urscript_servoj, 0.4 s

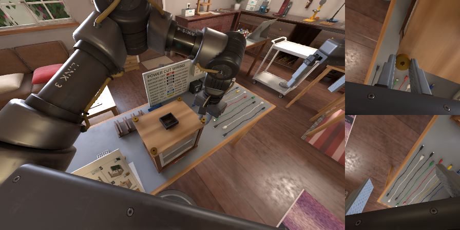R joints 142 33 -132 89 -84 42 132, 520 -361 1232, 0 0 -100, 0 100 0, 110. L joints 115 -9 -107 91 -69 24 156, 461 -58 1050, 0 0 -100, 57 82 0, 24. Torso joints 762. Base. Head 12 50. Camera 126 15 1453, 63 13 -77, 21 -98 0
servoj([2.4833, 0.5772, -2.3011, 1.5518, -1.4720, 0.7271, 2.3000]) # right
rq_move(0) # right
servoj([1.9990, -0.1529, -1.8603, 1.5891, -1.2032, 0.4172, 2.7220]) # left
rq_move(199) # left
set_torso([0.762])
set_base([0.000, 0.000, 0.0000])
set_head([0.2071, 0.8742])

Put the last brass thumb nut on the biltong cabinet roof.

servoj([2.4824, 0.5769, -2.3021, 1.5498, -1.4718, 0.7273, 2.2982]) # right
servoj([1.9828, -0.1541, -1.8665, 1.5928, -1.1981, 0.3984, 2.7259]) # left
rq_move(225) # left
set_base([0.000, 0.000, -0.0005])
